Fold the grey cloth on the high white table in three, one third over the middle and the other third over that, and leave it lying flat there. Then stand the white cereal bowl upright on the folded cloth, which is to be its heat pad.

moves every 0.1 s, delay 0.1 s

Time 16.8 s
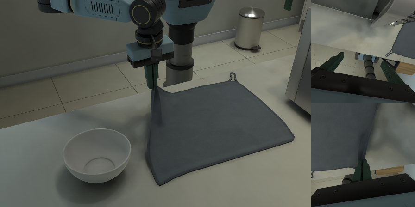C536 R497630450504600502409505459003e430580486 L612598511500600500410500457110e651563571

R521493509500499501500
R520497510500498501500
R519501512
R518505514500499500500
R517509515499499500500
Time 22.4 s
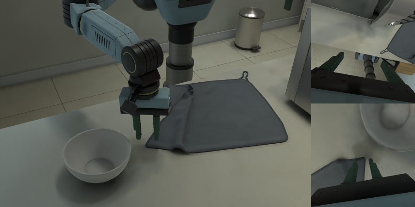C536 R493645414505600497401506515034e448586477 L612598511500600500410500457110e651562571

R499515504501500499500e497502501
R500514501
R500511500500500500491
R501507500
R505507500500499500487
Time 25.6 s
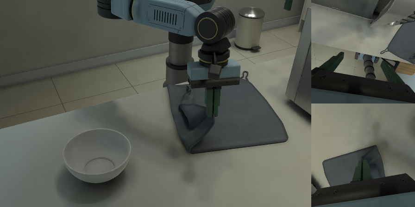C536 R533631416504598483401502489002e474579473 L612598511500600500410500457110e651562571

R524521498496495500500
R522523498496495501500
R520523498497495501500
R516521498498497500500
R511518499498498500500
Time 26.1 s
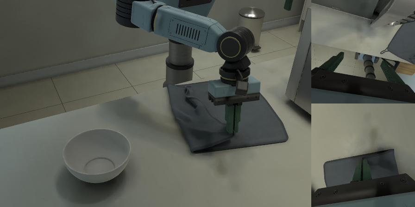C536 R546642415505597477402500479002e485585474 L612598511500600500410500457110e651562571

R508515499
R507513500
R504508500
hold
hold
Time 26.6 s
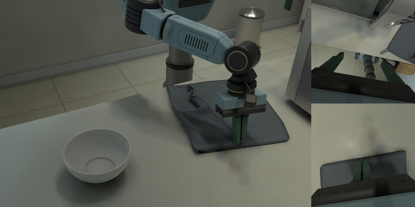C536 R551650414505597475403499478002e490589475 L612598511500600500410500457110e651562571

hold
hold
R502500500500500500531
R504500501
R505500501
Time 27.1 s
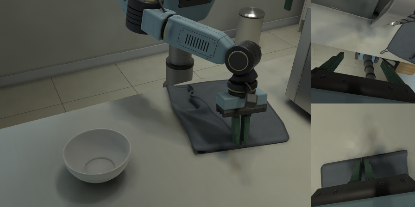C536 R551650414505597475403499478018e491589475 L612598511500600500410500457110e651562571

R504497501
R501486503
R498474507
R492467517501500500500
R486468528503500501500
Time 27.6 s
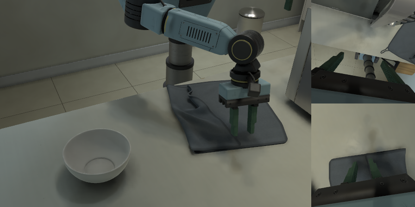C536 R552642417505597475403499478033e490586475 L612598511500600500410500457110e651562571

R481480538506500501500e466481497
R478494546507500501500e463489498
R475501550508500502500
R475501551508500502500
R476501552509500501500
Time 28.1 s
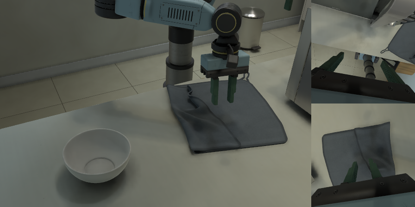C536 R541635440503599485403499477033e471578474 L612598511500600500410500457110e652562571

R476501551509500501500
R478501546508500502500
R480501542507500502500
R485501531505500501500
R490501521504500501500e489496503
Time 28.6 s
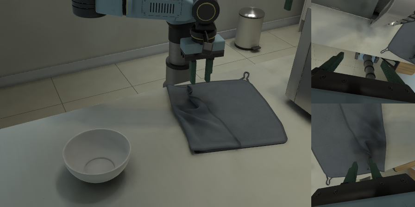C536 R529636465501600497403500477033e456578475 L612598511500600500410500457110e651562571

R495501511e498498501
Re500501500
hold
hold
R499506504500501500500
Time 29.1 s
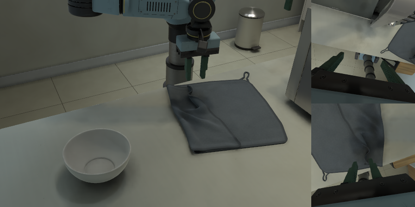C536 R527636469500600500403500477033e453578476 L612598511500600500410500457110e651562571

R497512508500502500500
R495518510500503500500
R495522511500503500500
R497520508500502500500
R498516504
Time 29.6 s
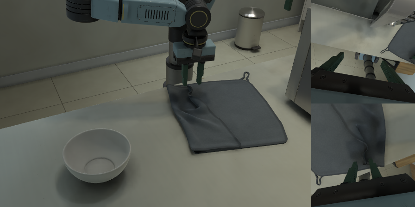C536 R525644473500600500402500481033e451581476 L612598511500600500410500457110e651562571

R499514501500501500500
R500513501
R500507500
R500502500
hold
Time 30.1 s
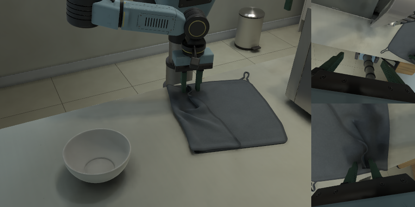C536 R525650474500600500402500482033e451585476 L612598511500600500410500457110e651562571

R500500500500500500491
hold
hold
hold
R500500500500500500492
hold
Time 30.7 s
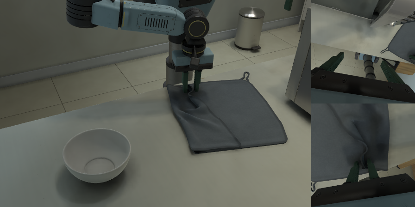C536 R525650474500600500402500482018e451585476 L612598511500600500410500457110e651562571

R500500500500500500493
hold
R500500500500500500495
hold
hold
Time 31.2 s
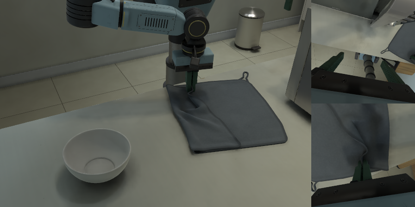C536 R525650474500600500402500482003e451585476 L612598511500600500410500457110e651562571

hold
hold
R500500500501500500490
hold
R500501500
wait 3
R498494502499499500500
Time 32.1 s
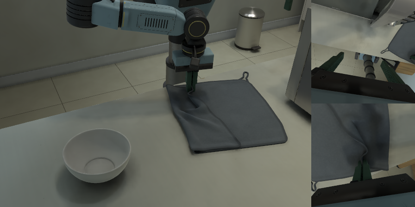C536 R525650474500600501402500482003e451585476 L612598511500600500410500457110e651562571

R497487504499498500500
R498481505500497500500
R500480506500497501500e499486501
R505485509e506489499 Le500499501
R511493511e511494497
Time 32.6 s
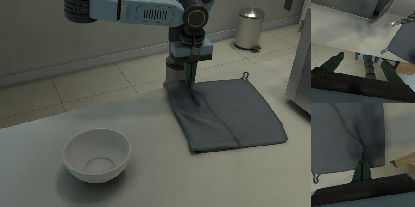C536 R524643476500600500402500479003e450581477 L612598511500600500410500457110e651563571

R513505509e513501496
R512516507
R509517504
R507515503500500499500
R504508502
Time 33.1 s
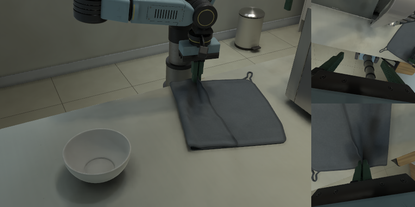C536 R530646480499600500402499479003e457582475 L612598511500600500410500457110e651562571

hold
hold
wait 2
R502500500500500500531
R504499501
R505499501
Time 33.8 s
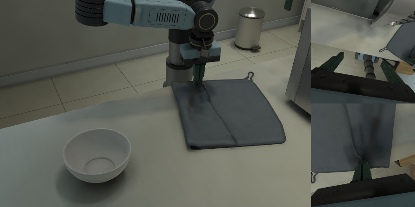C536 R531648481500600500402500479007e458583475 L612598511500600500410500457110e651562571

R505497501
R506487501
R508476500
R517470501
R529471502
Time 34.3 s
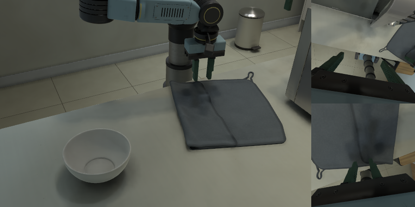C536 R535643481500600499402500479034e461581474 L612598511500600500410500457110e651562571

R541483502500499501500
R549496503e550494501
R552502503500499500500
R551502503500499499500
R547502503500499499500
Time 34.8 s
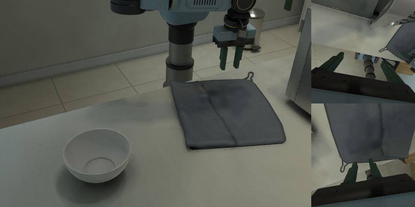C536 R557635482499600500403499478034e484576474 L612598511500600500410500457110e651562571

R541502502500499499500
R531502501
R520501501
R509500500
hold
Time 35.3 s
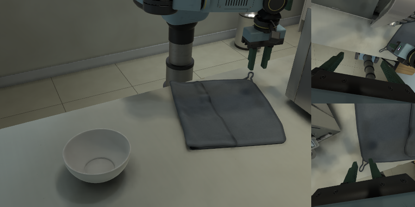C536 R577636483500600500403500476034e503578479 L612598511500600500410500457110e651562571

R500500500
hold
R500501500
R500505501500499501500
R499511502499499503500
R499519504499500504500
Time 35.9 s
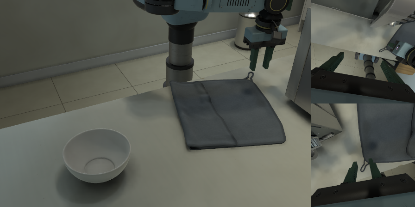C536 R578637484500600500403500476034e504579479 L612598511500600500410500457110e651562571

R500523505499500504500
R501521503499500503500
R500517502499500502500
R500514502
R500513501
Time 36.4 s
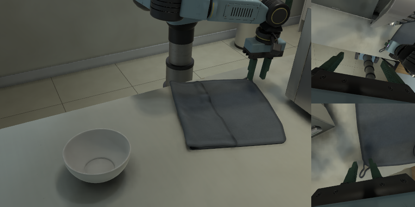C536 R578647485493600498403493476034e507583481 L612598511500600500410500457110e651562571

R500512500
R499510500500500500491
R498506499
R496506499500500501483
R495506498
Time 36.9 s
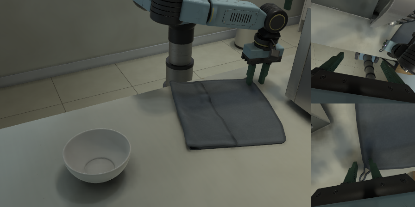C536 R578651486494600498403494475034e507586481 L612597511500600500410500457110e651562571

R493506498500500501480
R493506498
R494506499501500501495
R495506498
R495506499
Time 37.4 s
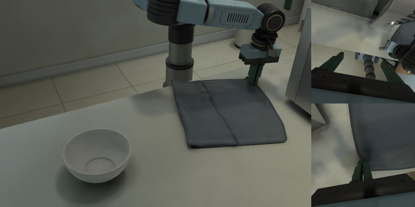C536 R575651485494600498403493475005e505585480 L612598511500600500410500457110e651562571

R495506499
hold
R498506499500500501490
hold
hold
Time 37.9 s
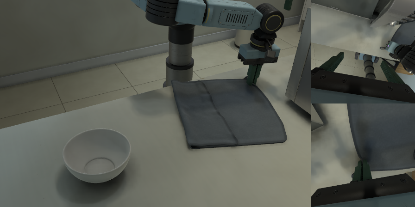C536 R574651485493600498403493475003e505585479 L612598511500600500410500457110e651562571

hold
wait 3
R497499499500501500500
R494492498
R493483497
R493478498
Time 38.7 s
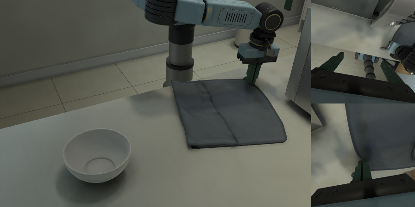C536 R573650484493600498403493476003e503584479 L612598511500600500410500457110e651562571

R492477498500501500500
R489478497
R487478495501501499500
R486480495501502499500
R485481496
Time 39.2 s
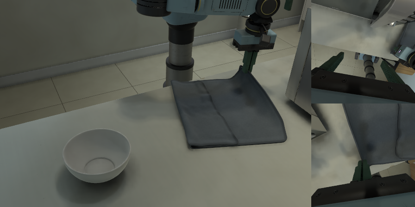C536 R568638483494600498403494477003e497578477 L612598511500600500410500457110e651562571

R485482496500501500500
R484483494500502500500
R482485494e482488498
R480487495500501499500
R479488494500502499500
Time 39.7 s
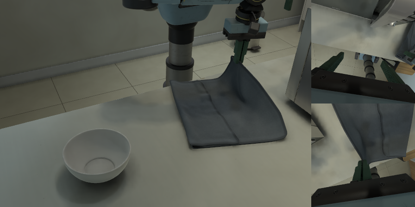C536 R559628480495600499402495480003e487572476 L612598511500600500410500457110e651562571

R478490494
R479491494500501500500
R478495495500502499500
R476499497
R476503500501502500500
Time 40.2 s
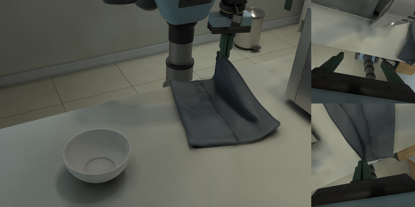C536 R547623477497600499401497483003e474570475 L612598511500600500410500457110e651562571

R477506502501502500500
R478509503
R478511503500501499500
R479513503500502499500
R480513503
